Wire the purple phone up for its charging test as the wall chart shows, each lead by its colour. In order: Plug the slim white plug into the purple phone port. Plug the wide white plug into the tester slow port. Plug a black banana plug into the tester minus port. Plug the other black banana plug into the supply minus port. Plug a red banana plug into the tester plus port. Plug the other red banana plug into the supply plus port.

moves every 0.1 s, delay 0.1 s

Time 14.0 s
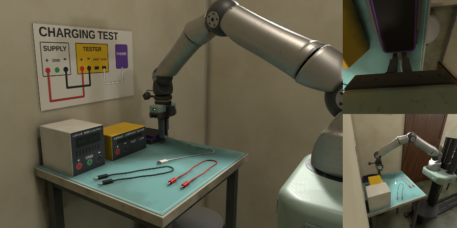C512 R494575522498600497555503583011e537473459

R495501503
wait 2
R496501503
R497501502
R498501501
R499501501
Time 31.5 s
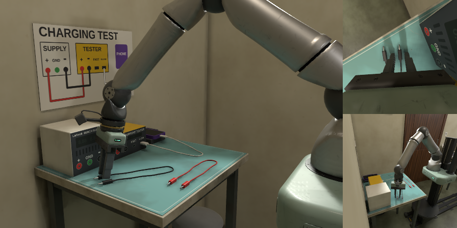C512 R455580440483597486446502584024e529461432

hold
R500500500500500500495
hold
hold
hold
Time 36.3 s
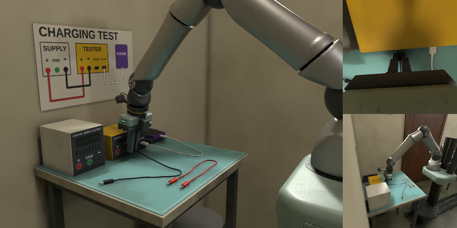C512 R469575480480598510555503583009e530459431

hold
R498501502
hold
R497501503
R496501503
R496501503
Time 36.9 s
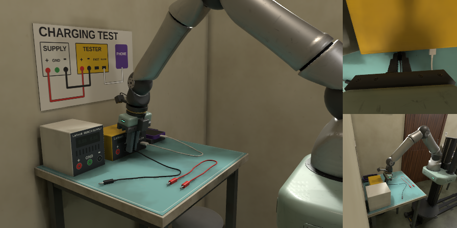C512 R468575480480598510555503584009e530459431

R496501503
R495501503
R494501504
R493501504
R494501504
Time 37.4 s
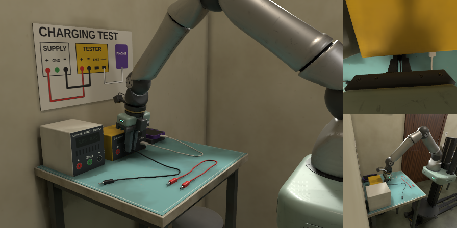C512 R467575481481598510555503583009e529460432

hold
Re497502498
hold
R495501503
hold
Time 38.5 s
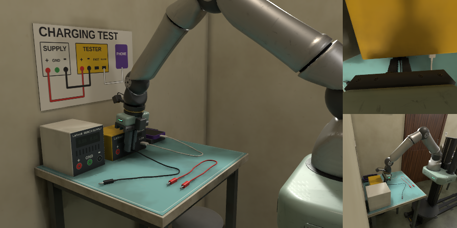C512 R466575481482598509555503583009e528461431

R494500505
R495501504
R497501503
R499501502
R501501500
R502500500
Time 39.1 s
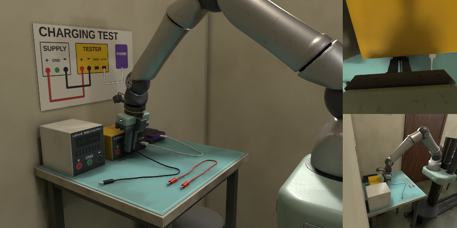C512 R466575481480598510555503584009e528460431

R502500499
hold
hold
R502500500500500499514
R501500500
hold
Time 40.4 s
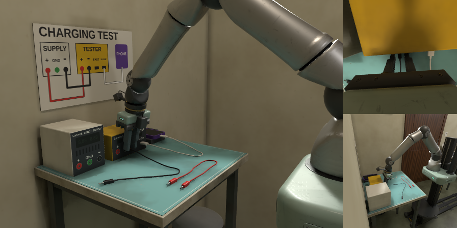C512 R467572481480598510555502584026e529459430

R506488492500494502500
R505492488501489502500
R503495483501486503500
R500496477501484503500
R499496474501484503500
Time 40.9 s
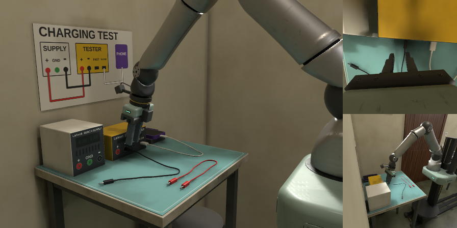C512 R470566474475596507539503592028e537451429

R497497469501483503500
R496498468501482504500
R495499468501482504500
R496500469501482504500
R496501468500482504500
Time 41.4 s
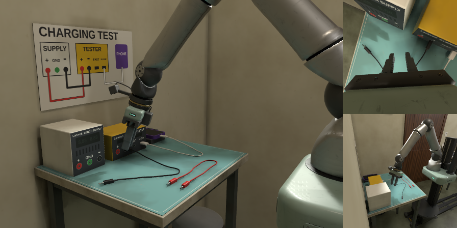C512 R469565459467595501509502600028e543446429

R495500468499483504500
R494501469499483504500
R494503470499483503500
R494505473499484503500
R493506477499485503500
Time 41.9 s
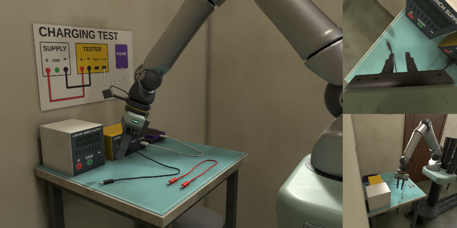C512 R466566441463592487473502596028e546446434

R493508481499487503500
R492510485499488503500
R493515489499491501500
R494519493499494500500
R496514496
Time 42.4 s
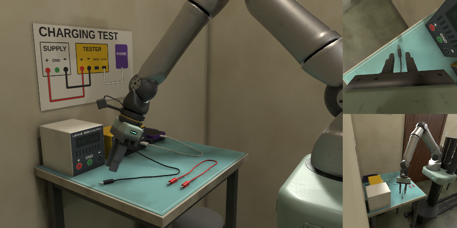C512 R462573433463590478452502588028e543451440

hold
hold
hold
R500504500500499500503
R499507500501499500496
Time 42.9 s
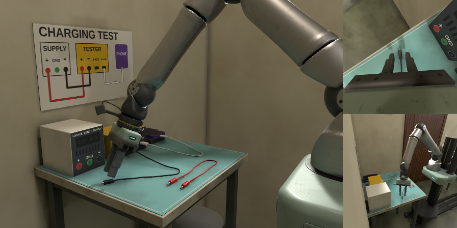C512 R461575432463590477451502587029e541454442

R499509500
R499508499500499501500
R500508500
R500507500500500500500
R500505499
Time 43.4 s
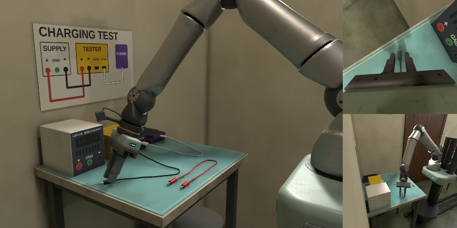C512 R461580432463590477450502586024e539457444

R500502500500500500503
hold
R500500500500500500495
hold
hold
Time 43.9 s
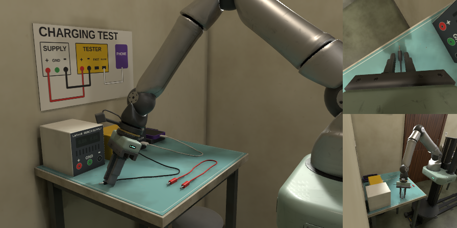C512 R461580432463590477450502586022e539458444

R500500500500500500478
hold
hold
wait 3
R500492501500502500500
R500485502500505500500
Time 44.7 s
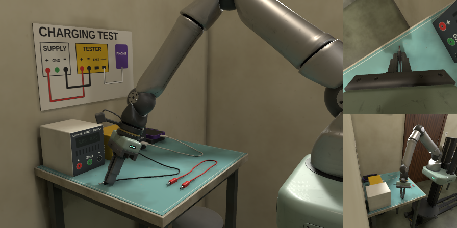C512 R461580432463590477450502586009e539458444

R500485503500507500500
R499489504500509500500
R499493506500511499500
R499495509500513500500
R498496512500515500500
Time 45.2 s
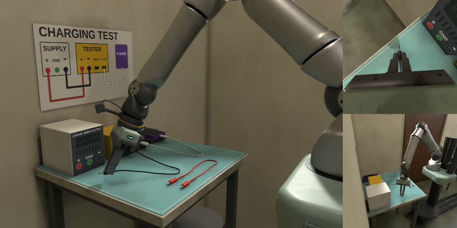C512 R461574434460590481461502592009e541452439

R498496514500517500500
R498497514500517500500
R498499515500517500500
R498499515500517500500
R498499513501518500500
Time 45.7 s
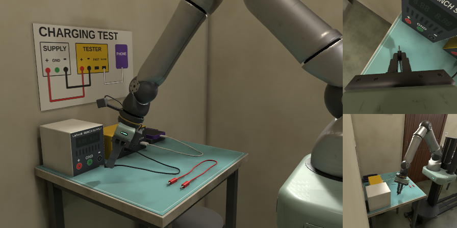C512 R460572441457590495493503600009e539450431

R498500513501518500500
R498501513500517500500
R499502513500517500500
R499502512500516500500
R498502510501515500500
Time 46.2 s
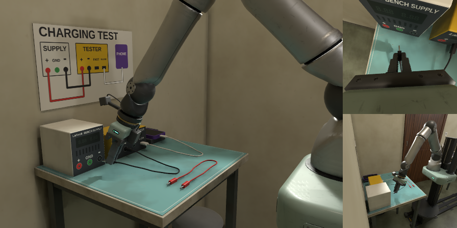C512 R459573448457590509527503596009e534450420

R498503510501515499500
R496502509500514500500
R495502509500512500500
R494503509500508500500
R491502507501504500500
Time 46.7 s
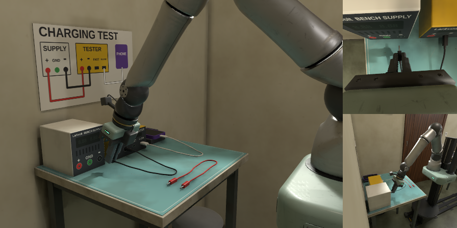C512 R457574453462590520551502586009e528454408

R495502506500502500500
hold
hold
hold
hold
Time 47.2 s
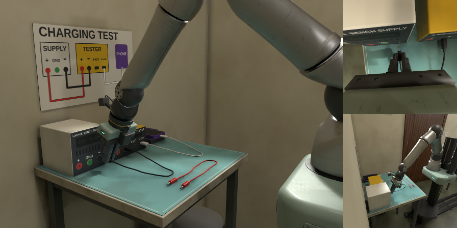C512 R455574455462590522555502584009e526456407

R499501501
R498502502
R497502503
R497501503
R498500502
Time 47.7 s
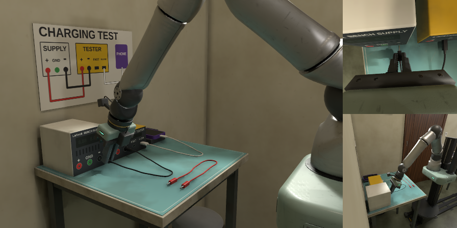C512 R454575456462590522555502584009e525457408

R498500502
R497500502
R497500502
hold
R498500502
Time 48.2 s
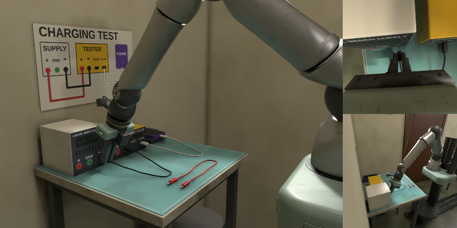C512 R453575457463590522555502584009e525458408

hold
hold
R498499502e498502496
hold
R498499501
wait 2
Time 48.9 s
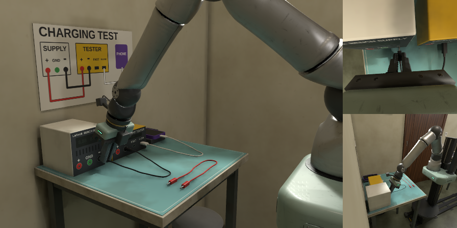C512 R452575457463590522555502584009e524458407

R498500501
hold
hold
hold
R498500501
R497500502
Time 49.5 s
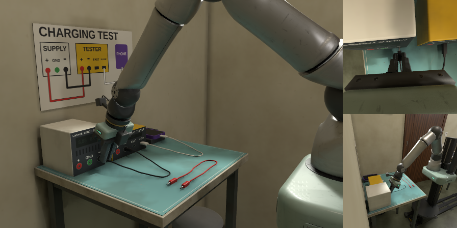C512 R452575457463590522555502584009e524459407

R496500502
R496499502
R496499502
R495500502
R494500503
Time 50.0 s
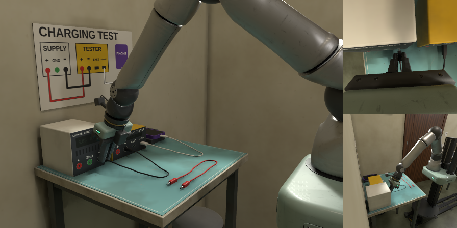C512 R451575458463591522555502584009e523459407

R494499503
R494500504
R494500503
hold
hold
R494500503
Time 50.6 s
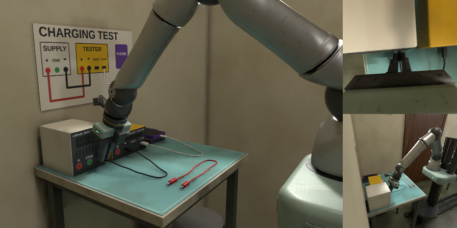C512 R450575458464591522555502584009e523460407

R494500504
R493500504
R493500505
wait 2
R494500504
R495500503
R496500502
R498499502
R499499501
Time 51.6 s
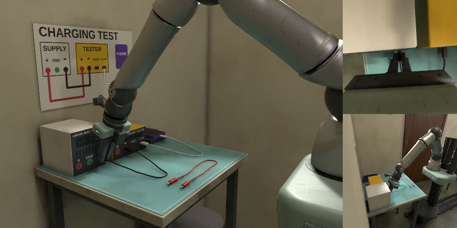C512 R450575458464591521555502584009e523460408

R500499500
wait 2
R501499500
hold
R502499499
hold
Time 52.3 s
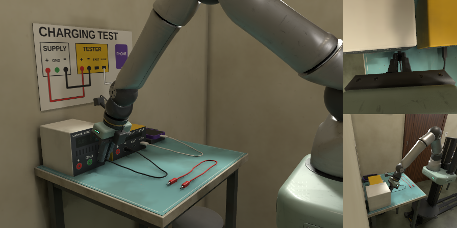C512 R450575458462590522555502584009e523460408

R502499498
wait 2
R502499499500500500514
R501499499
hold
R500500500
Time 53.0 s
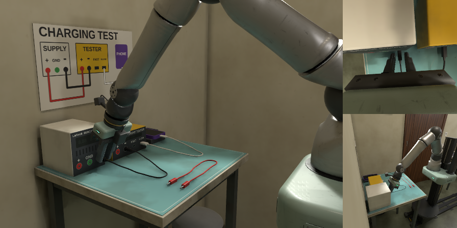C512 R450574458462590522555502584023e523459408

hold
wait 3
R504490497
R508481494
R510481492500497499500
R511488493500494498505
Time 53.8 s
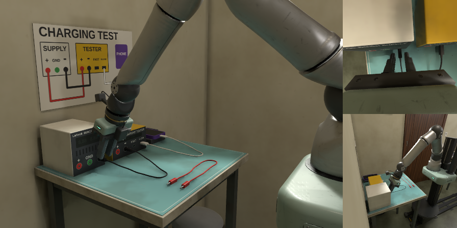C512 R452570457462590522555502584023e526456406

R513492493500490498500
R516494492499487498500
R517496491499485498497
R517496491499484498500
R519496491499483497500
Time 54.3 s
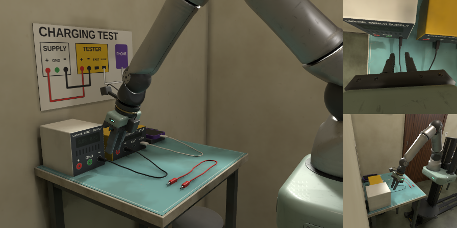C512 R460566453462591514537501593025e535448412

R520496492499482497500
R521497492499482497500
R522498492499482497500
R522499492499482497504
R523500492499482497500
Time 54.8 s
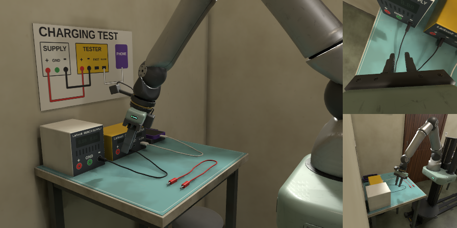C512 R471564449464593500504501600025e545442422

R524500491500481497497
R525500489500481497500
R524500489501482497500
R525502489501482497500
R526503488501482497500
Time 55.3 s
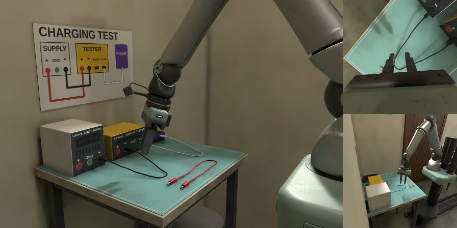C512 R484564444471595489469501595026e553439428

R526504489501482497500
R524505489501483497500
R521505489501484497500
R519506490501485498500
R516507492501485498500
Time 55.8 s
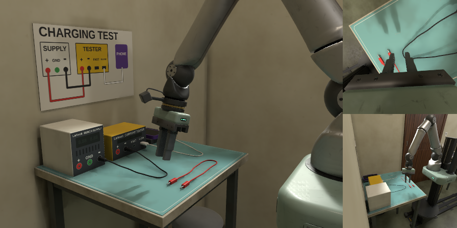C512 R498566438481597483439502579026e559436429

R512508494501486498500
R508510494501488498500
R505516494500490499500e489507504
R503520494500492500500
R501514497500496500500
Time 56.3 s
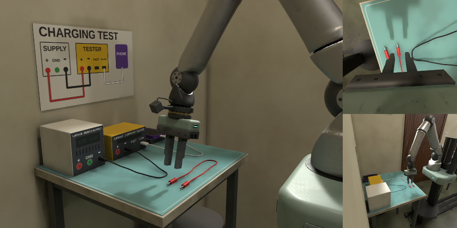C512 R503571435488597481422502562026e557438431

hold
R500500500
hold
R500501500500500500503
R500503500
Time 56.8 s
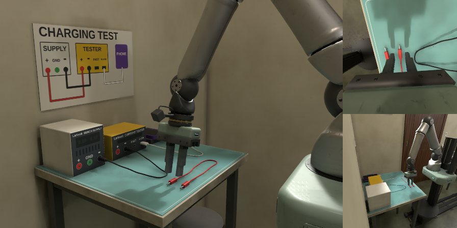C512 R504575434489597481419502559028e554440433

R500506501500500500494
R500507501
R500508501500501500493
R500508500
R500507500
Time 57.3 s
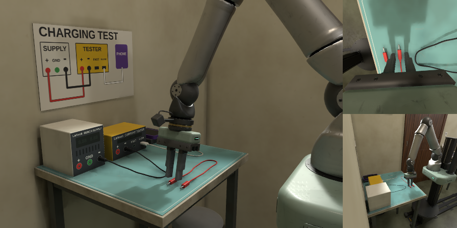C512 R504579434489597481420503560022e552442435

R500505500
hold
hold
hold
R500499500500500500478
hold
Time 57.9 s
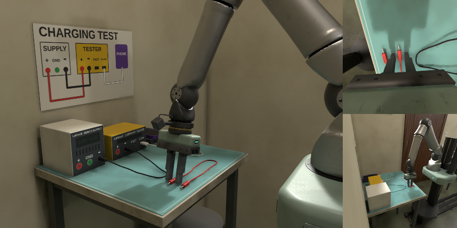C512 R504580434489597481420503560022e551443436

R500500500
hold
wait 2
R499492501500502500500
R498484502500504500500
R498482504500505500500
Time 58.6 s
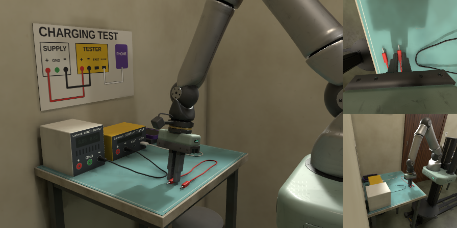C512 R504579434488597481421503561009e552442435

R497484505500506500500
R495487506500509500500
R495490507500512500500
R494493509500514500500
R492493511500515500500
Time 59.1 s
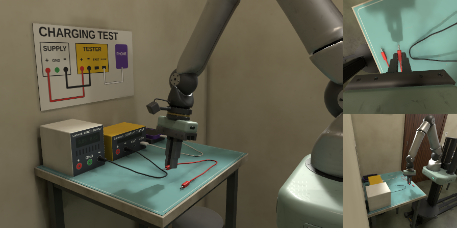C512 R502571437485597483431502572009e556438430

R490494513500515500500
R488494513500516500500
R487495514500517500500
R486496516500517500500
R486497517500518500500
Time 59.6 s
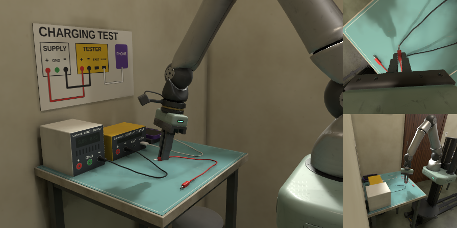C512 R496567444481597488456503590009e555438428

R486497516501518500500
R485497516501518500500
R485499516500518500500
R486501515500518500500
R486502514500518500500
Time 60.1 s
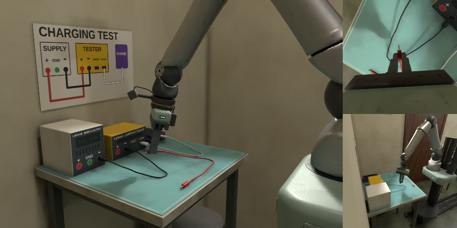C512 R488566452478597495489503599009e549440425

R486504514500518500500
R486507514500517500500
R486508514501517500500
R486507514501517500500
R486507513500516500500
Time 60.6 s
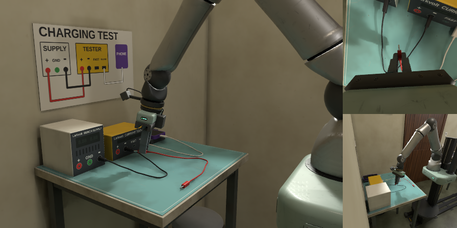C512 R480569460478598503522503597009e541445422

R486508513500515501500
R485507512500514501500
R485506512500513500500
R485506512500510500500
R486505511500506500500
